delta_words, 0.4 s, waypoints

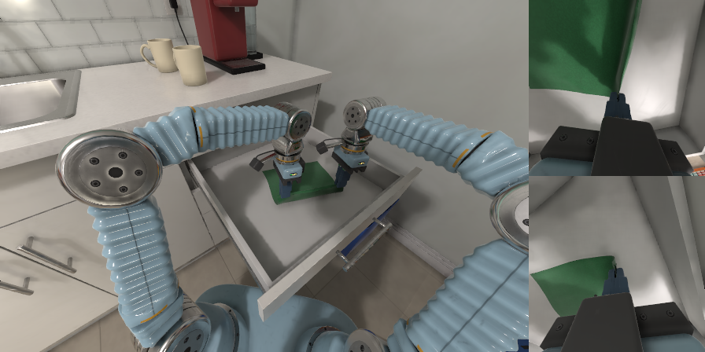R 246 410 396, 2 100 -9, 24 -9 -97, 2. L 62 408 351, 2 100 -9, 24 -9 -97, 2. Camera 1091, 0 69 72, 100 0 0

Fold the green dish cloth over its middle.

R left 11 down 11 away 49 tipnear 11 tipright 3 close 2 L left 13 down 11 away 51 tipnear 11 tipright 2 close 1
